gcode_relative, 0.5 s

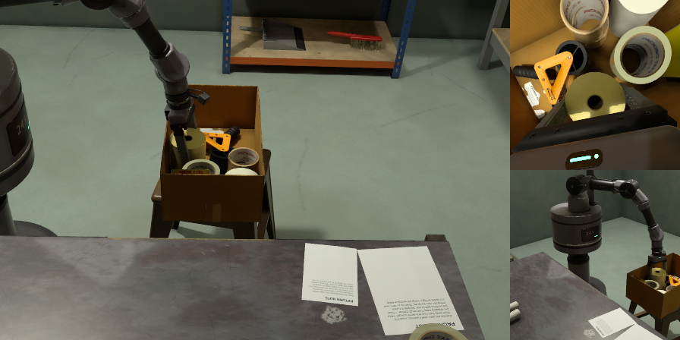R 551 221 549, 17 -3 -98, -17 -99 0, 103. Camera 629 -1285 1697, 6 77 -63, 100 -3 5

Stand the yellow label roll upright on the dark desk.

G91 G1 X3.1 Y2.0 Z59.5 A0.0 B0.0 C0.0 S92.5
